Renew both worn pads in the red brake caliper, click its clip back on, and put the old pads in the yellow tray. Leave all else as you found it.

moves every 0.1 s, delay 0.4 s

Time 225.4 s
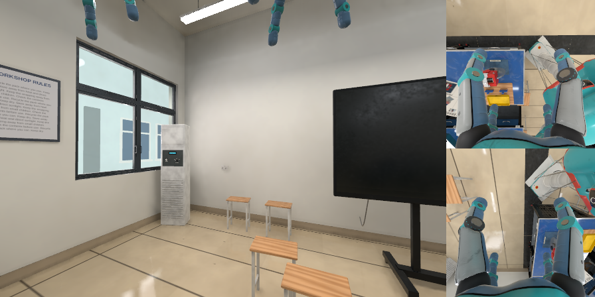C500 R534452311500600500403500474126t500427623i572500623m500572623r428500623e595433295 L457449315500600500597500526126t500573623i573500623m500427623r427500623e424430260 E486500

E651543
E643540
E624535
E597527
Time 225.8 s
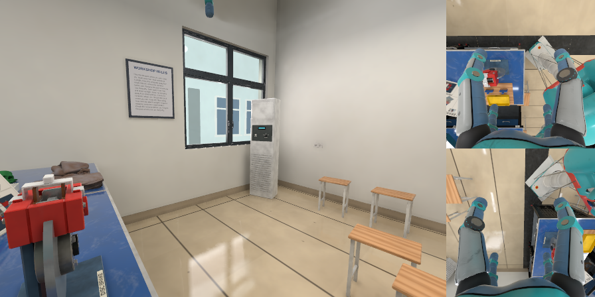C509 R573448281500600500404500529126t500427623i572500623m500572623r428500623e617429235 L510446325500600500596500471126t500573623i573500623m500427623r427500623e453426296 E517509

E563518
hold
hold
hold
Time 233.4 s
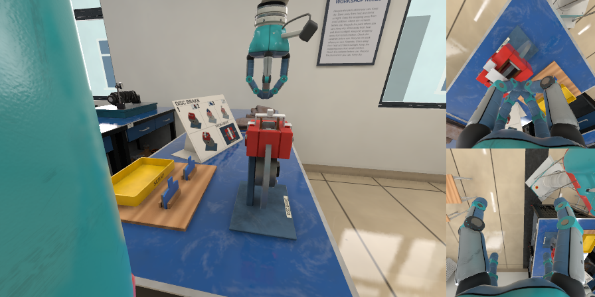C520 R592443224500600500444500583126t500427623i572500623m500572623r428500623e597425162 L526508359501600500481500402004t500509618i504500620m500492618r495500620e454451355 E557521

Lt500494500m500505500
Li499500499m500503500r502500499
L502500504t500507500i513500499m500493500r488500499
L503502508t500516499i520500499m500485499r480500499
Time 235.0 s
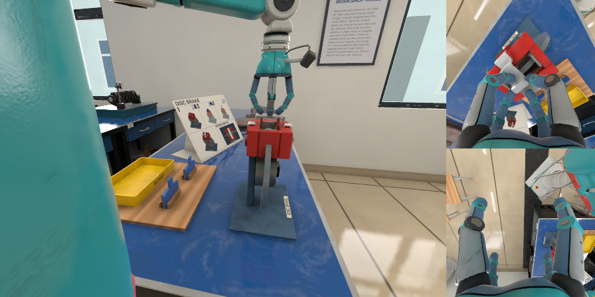C520 R592444224500600500444500583126t500427623i572500623m500572623r428500623e596425161 L530518367500600500481500402028t500521623i520500623m500479623r481500623e459456356 E557521

L499499500i499500500r506500500
L499500500r505500500
Lt500493497i489500494m500510496r510500494
Lt500482491i473500482m500525486r524500482
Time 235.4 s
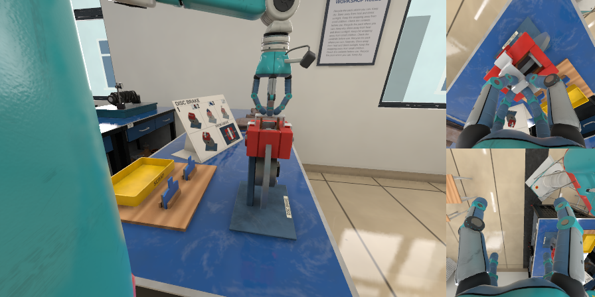C520 R592444224500600500444500583126t500427623i572500623m500572623r428500623e596425161 L530518367501600500481500402029t500521623i514500623m500479623r488500623e459456356 E557521

Lt500475485i465500472m500533477r531500472
Lt500481490i471500480m500527484r526500480
hold
Lr525500481
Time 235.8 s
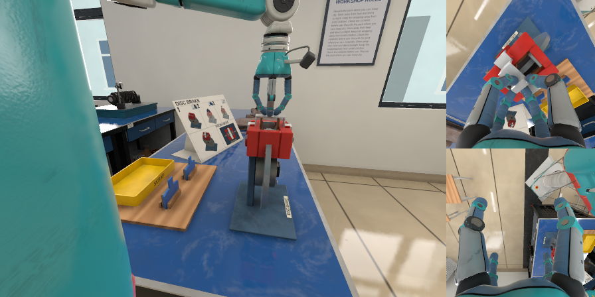C520 R592444224500600500444500583126t500427623i572500623m500572623r428500623e596425161 L530518367501600500481500402026t500520622i514500623m500481622r491500623e459456356 E557521

L500496499
L500494499
L500492499t500480489i470500478m500528483r527500479
L500490499t500477486i467500474m500531479r529500475
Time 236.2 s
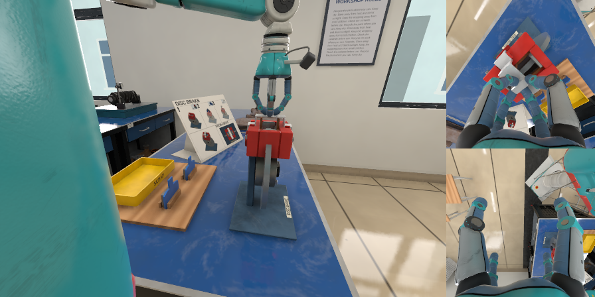C520 R592444224500600500444500583126t500427623i572500623m500572623r428500623e596425161 L530518367501600500481500402024t500519622i513500623m500482622r491500622e459456356 E557521

L500488499t500475484i464500470m500534475r532500471
L498486499t500481489i471500479m500527483r526500480
L498478499i472500480m500526484r525500481
L492477486t500480489i470500478m500528482r526500480
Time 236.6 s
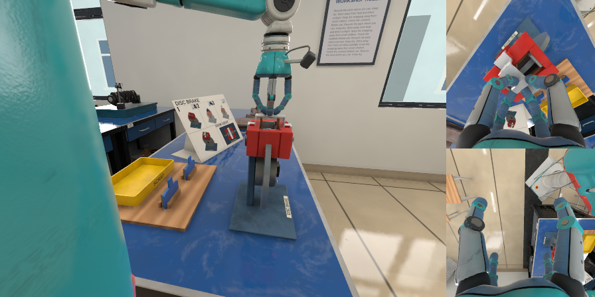C520 R592444224500600500444500583126t500427623i572500623m500572623r428500623e596425161 L530517367501600500481500402024t500519622i513500623m500482622r491500622e459455356 E557521

L482485468t500477486i467500473m500531478r529500475
L474495456t500475484i464500470m500534475r532500472
L471506452t500474483i463500468m500535473r533500470e475493496
L471517451
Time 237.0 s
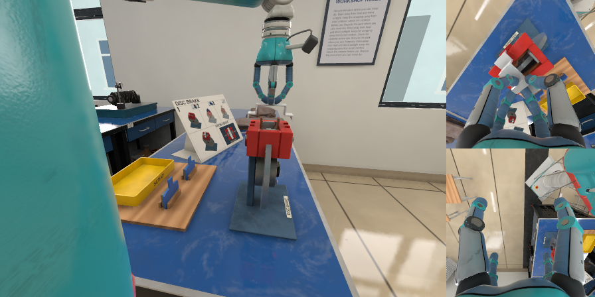C520 R592444224500600500444500583126t500427623i572500623m500572623r428500623e596425161 L529510365501600500481500402024t500519622i513500623m500482622r491500622e457453355 E557521

L472523450
L474532455
L478542464
L484550474
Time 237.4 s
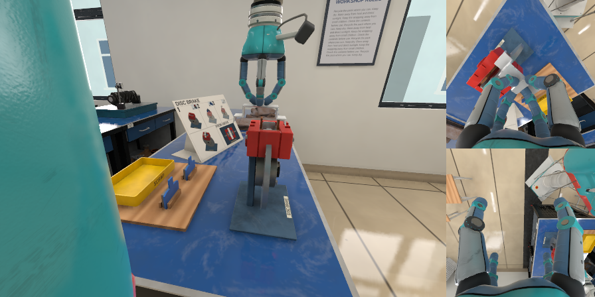C520 R592444224500600500444500583126t500427623i572500623m500572623r428500623e596425161 L519511347501600501481501402023t500518622i512500623m500482622r492500622e448450354 E557521

L489555483
L493557491e515525507
L497557497e519526506
L499557499
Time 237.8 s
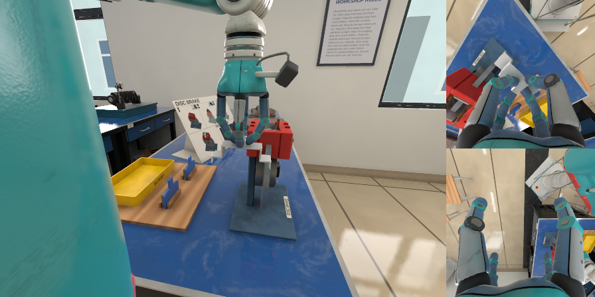C520 R592444224500600500444500583126t500427623i572500623m500572623r428500623e596425161 L508531328500600501481501402023t500518622i512500623m500482622r492500622e445456355 E557521

L500557498
L500549498
L500535499
L500522499
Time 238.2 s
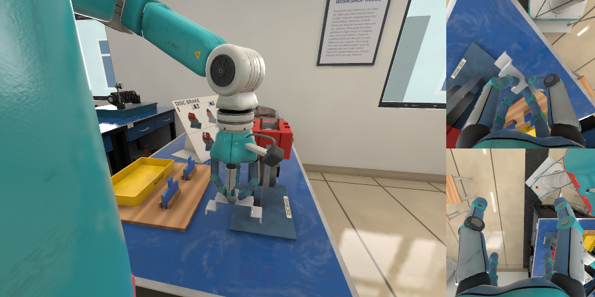C520 R592444224500600500444500583126t500427623i572500623m500572623r428500623e596425161 L507557326500600500481500402023t500518622i512500623m500482622r492500622e452468358 E557521

L499514499
L499507500
hold
L499499499
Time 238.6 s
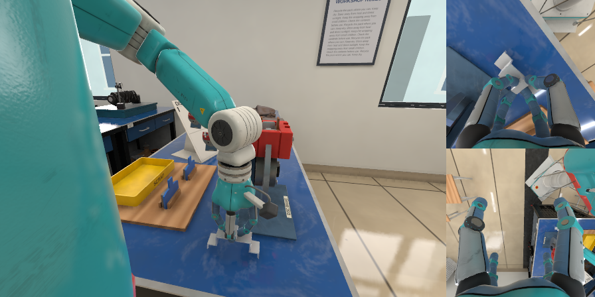C520 R592444224500600500444500583126t500427623i572500623m500572623r428500623e596425161 L507574326500600500481500402023t500518622i512500623m500482622r492500622e457478358 E557521

Lm499536472r532500471
Lt500475484i465500470m499534474r531500473
Lt500487493i480500488m500519490r517500489
L499498500t500501500i499500500m500501500r501500500
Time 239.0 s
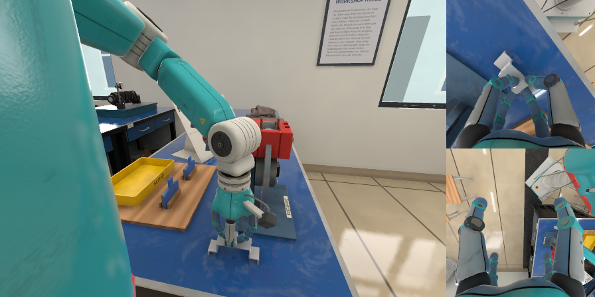C520 R592444224500600500444500583126t500427623i572500623m500572623r428500623e596425161 L507577326501600500481500402023t500518622i512500622m500482622r492500622e458481358 E557521

Lt500502500i501500500m500499500r499500500
Lt500502500i502500500m500498500r498500500
Lt500503500i503500500m500497500r497500500
Lt500506500i511500500m500494500r488500500
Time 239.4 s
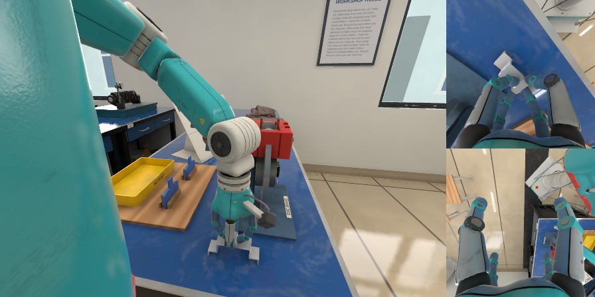C520 R592444224500600500444500583126t500427623i572500623m500572623r428500623e596425161 L507577326501600500481500402024t500519622i513500623m500481622r491500622e458481358 E557521

Lt500506500i513500499m500493500r485500500
Lt500503501i514500500m500497501r488500501
L500495499t500497501i503500501m500503501r497500501
L500485499t500497501i497500501m500504501
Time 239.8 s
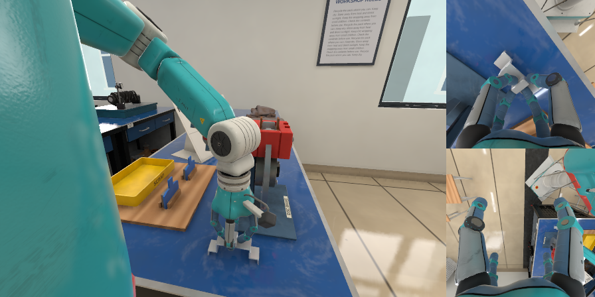C520 R592444224500600500444500583126t500427623i572500623m500572623r428500623e596425161 L507577326501600500481500402031t500523622i516500623m500478622r488500623e458481358 E557521

L499472499t500496500i496500500m500504500r502500500
Re500500499 L500456499t500499499i498500499m500502499r502500499e491471500
L501445499t500495498i494500497m500507497r507500497e489466498
L502440502t500501500i500500501m500501500r501500500e486464496
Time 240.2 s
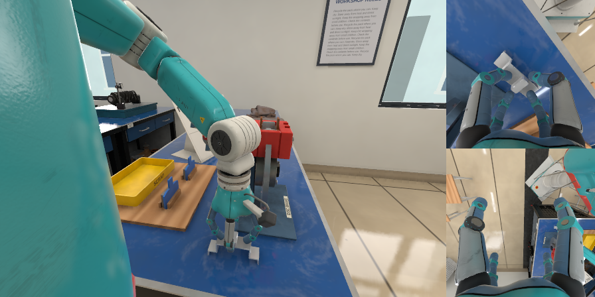C520 R592444224500600500444500583126t500427623i572500623m500572623r428500623e596425161 L507575325500600500481500402035t500524623i526500623m500476623r477500623e457479358 E557521

L505439507t500497500i495500499m500505499r505500499
L511440515t500494498i490500496m500510496r509500496
L517444522t500489496i485500493m500515493r514500493
L523452530t500502501i503500502m500495502r494500502
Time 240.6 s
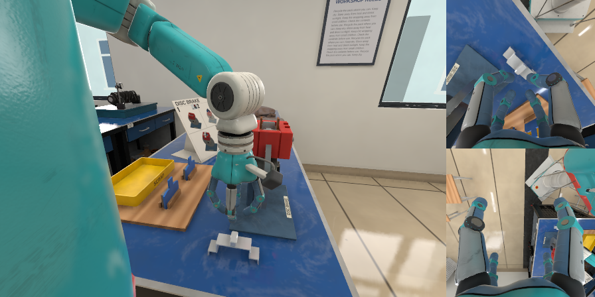C520 R592444224500600500444500583126t500427623i572500623m500572623r428500623e596425161 L508553326501600500481500402027t500521622i521500622m500481622r481500622e452465358 E557521

L528460537500500501500r490500504
L532469544
L534477547
L533483547e529498500
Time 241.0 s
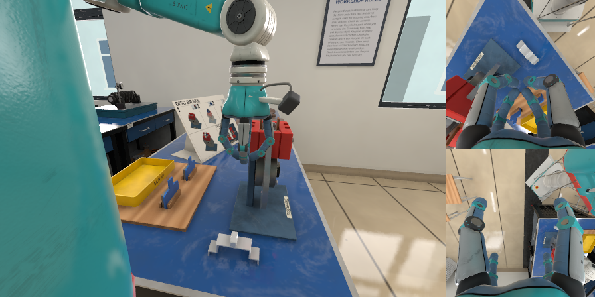C520 R592444224500600500444500583126t500427623i572500623m500572623r428500623e596425161 L515529335501600500481500402011t500515620i512500619m500490618r490500618e448455355 E557521

L531486543e530499499
L524488532
L515492520
L507495510501500500500
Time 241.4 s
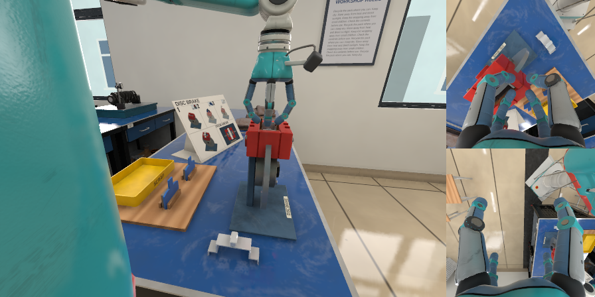C520 R592444224500600500444500583126t500427623i572500623m500572623r428500623e596425161 L529519355500600499481499402029t500521623i521500623m500479623r479500623e458454355 E557521

L501497503
L499497500
hold
hold
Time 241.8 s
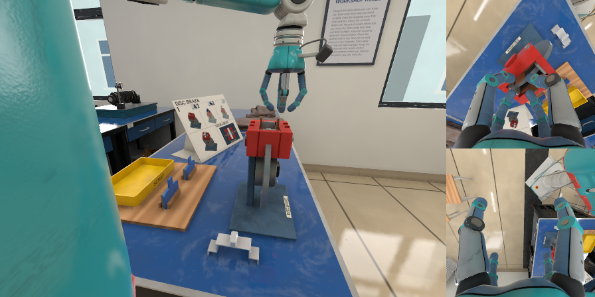C520 R592444224500600500444500583126t500427623i572500623m500572623r428500623e596425161 L537515366499600500481500402029t500521623i521500623m500479623r479500623e466455355 E557521

L498499500
L497506500
L496514500499500499500t500496500i495500500m500504500r503500500
L496516500m500505500r504500500
L497513500t500495500i494500500m500505500r504500500
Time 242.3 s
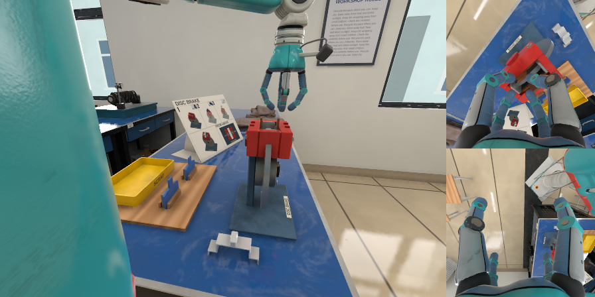C520 R592444224500600500444500583126t500427623i572500623m500572623r428500623e596425161 L537515366499600500481500402029t500521623i521500623m500479623r479500623e465455355 E557521

L498507499t500495500i494500500m500505500r504500500
Lt500501500i494500500m500501500r504500500
Lt500501500i494500500r504500501
Li494500499r505500500
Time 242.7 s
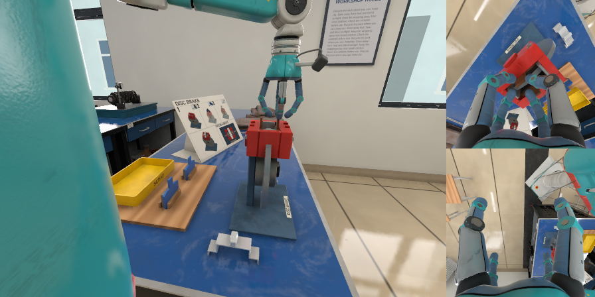C520 R592444224500600500444500583126t500427623i572500623m500572623r428500623e596425161 L535521366500600499481499402023t500518623i518500623m500482623r481500623e464457356 E557521

Li494500499r505500500
Li494500500r506500500
Li499500500r505500500
L499498500r506500500
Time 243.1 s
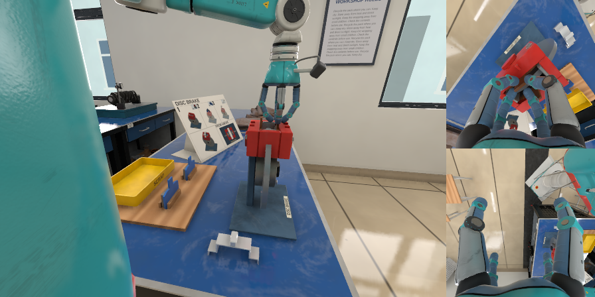C520 R592444224500600500444500583126t500427623i572500623m500572623r428500623e596425161 L535523366500600499481499402023t500518623i511500624m500482624r485500624e464458356 E557521

Li501500499r506500499
Lt500495498i491500496m500508497r507500496
L499496499t500487494i479500488m500520490r517500488
L499486499t500480488i470500478m500529481r526500478
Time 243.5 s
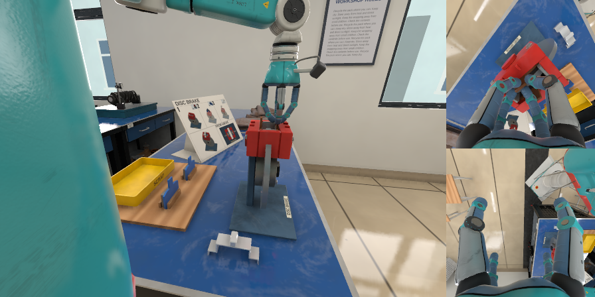C520 R592444224500600500444500583126t500427623i572500623m500572623r428500623e596425161 L535523366500600499481499402023t500518623i508500624m500482624r491500624e464458356 E557521

L500472499t500478486i468500473m500532477r530500474
L500460500t500476484i466500469m500534473r532500470
L497453500500498501500
L487452500501490503500t500474482i463500464m500537469r534500466
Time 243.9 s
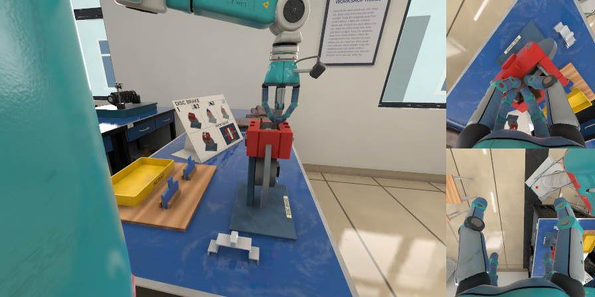C520 R592444224500600500444500583126t500427623i572500623m500572623r428500623e596425161 L535522366500600499481499402019t500516623i507500623m500484623r494500623e464457356 E557521

L475458501502481505500
L465479503503473506500e480487497
L460500504504467508500
L458514506505464509500
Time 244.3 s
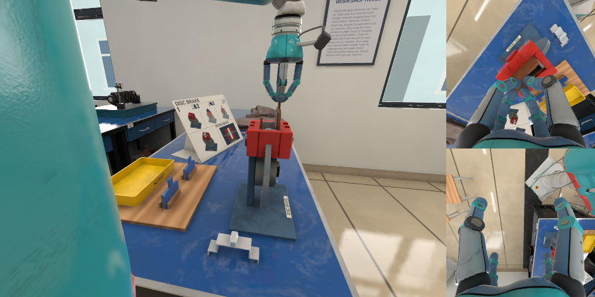C520 R592444224500600500444500583126t500427623i572500623m500572623r428500623e596425161 L534505366499600499484499401017t500515622i507500623m500485623r495500622e462451354 E557521

L457519508506464508500
L455520507508464508500
L454520505509465508500
L454520504510465507500
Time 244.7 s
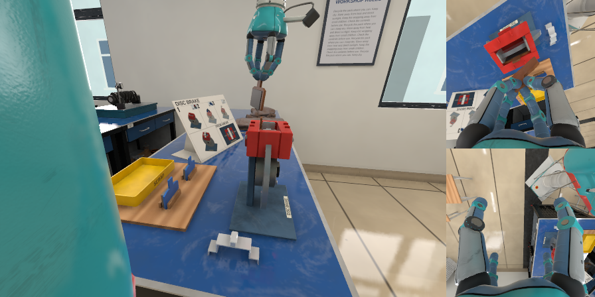C520 R592444224500600500444500583126t500427623i572500623m500572623r428500623e596425161 L519500368489599502527505404017t500515622i506500623m500485623r495500622e452448354 E557521

L455519505511465507500
L456519506513466507500
L456521506514466507500
L456521505515466507500
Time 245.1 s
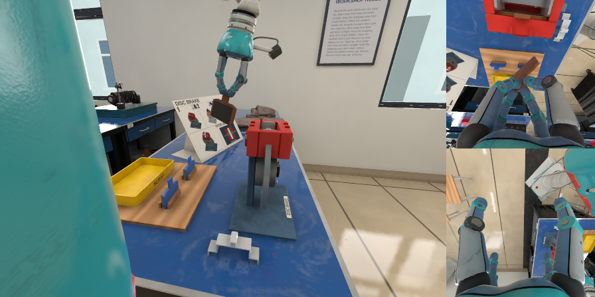C520 R592444224500600500444500583126t500427623i572500623m500572623r428500623e596425161 L499510371475597504571521433017t500515622i506500623m500485623r495500622e440450352 E557521

L456520505516467506500
L456520505517468506500
L456520504518468506500
L457520505520469506500i463500463m499537469r533500468
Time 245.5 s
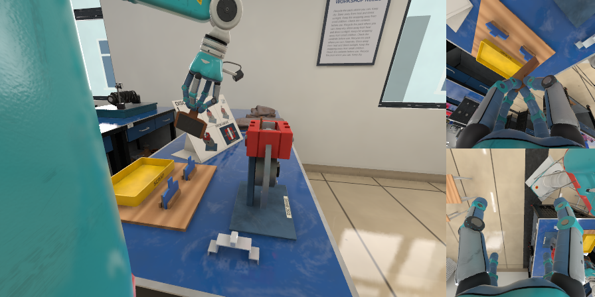C520 R592444224500600500444500583126t500427623i572500623m500572623r428500623e596425161 L479520373462592506591538483017t500515622i506500623m500485623r495500622e431453350 E557521

L456520506521470506500
L456520505522470506500
L456520505523471505500
L457520506523472505500m499537469
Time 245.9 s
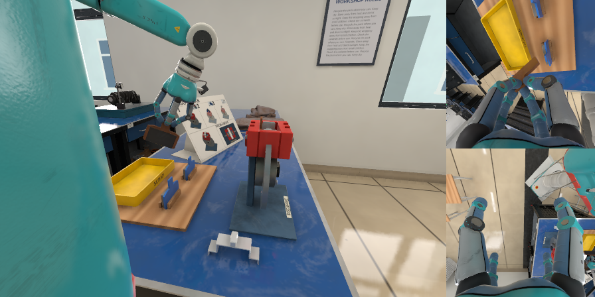C520 R592444224500600500444500583126t500427623i572500623m500572623r428500623e596425161 L459529376450586508582544538017t500515622i506500623m500485623r495500622e423454347 E557521

L459521506524473505500m499537469
L464529505523476504500m499537469
L469536504520480503500m499537469e514511510
L481532502512488502500m498537469r533500469
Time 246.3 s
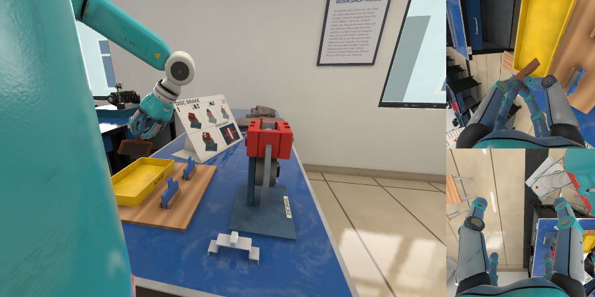C520 R592444224500600500444500583126t500427623i572500623m500572623r428500623e596425161 L440539378439578511551529581017t500515622i506500623m500485623r495500622e419456346 E557521

L493523501505495501500m498537469
L497512499m498537469
L499502499501500500500i463500462m498537469
Lm498537469
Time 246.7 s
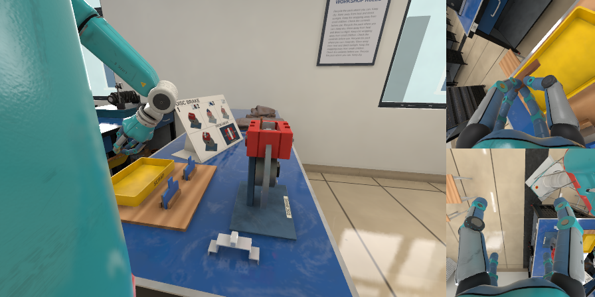C520 R592444224500600500444500583126t500427623i572500623m500572623r428500623e596425161 L424553380430570512519503598017t500515622i506500623m500485623r495500622e424460349 E557521

Lm498537469
L500498500m498537469
Lm498537469
Lm498537469
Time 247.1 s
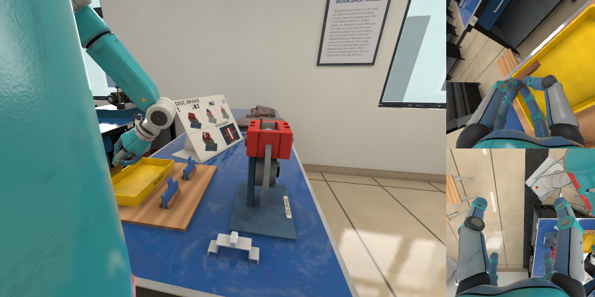C520 R592444224500600500444500583126t500427623i572500623m500572623r428500623e596425161 L423559381429570512517500599017t500515622i506500623m500485623r495500622e426462351 E557521

Lm498537469r533500470
L500499500m498537469
L502509500m498537469
L503519501500501500500t499474482m498537469
L503524502t499474482m498537469r532500470
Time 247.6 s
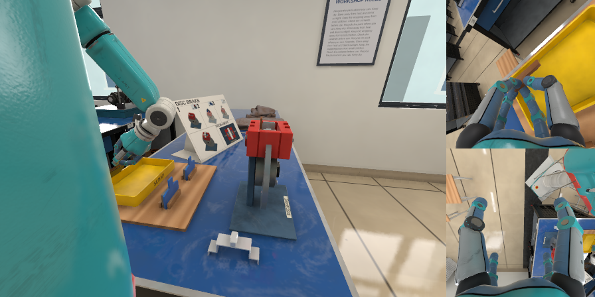C520 R592444224500600500444500583126t500427623i572500623m500572623r428500623e596425161 L423559381430570512517500599017t500515622i506500623m500485623r495500622e426462351 E557521

L502524502m498537468
L501518501501501500500m498537468
L500510500t499474482m498537469
L499504499500500500500t499474482m498537469
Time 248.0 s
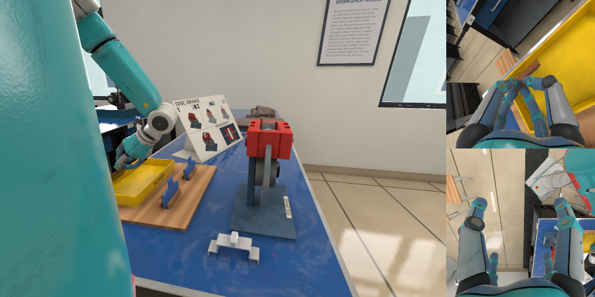C520 R592444224500600500444500583126t500427623i572500623m500572623r428500623e596425161 L424565381430570513518500598017t500515622i506500623m500485623r495500622e431467353 E557521

Lt499474482m498537469
Lt499474482m498537469
Lt499474482m497537469
Lt499480487i469500473m498530478r526500479
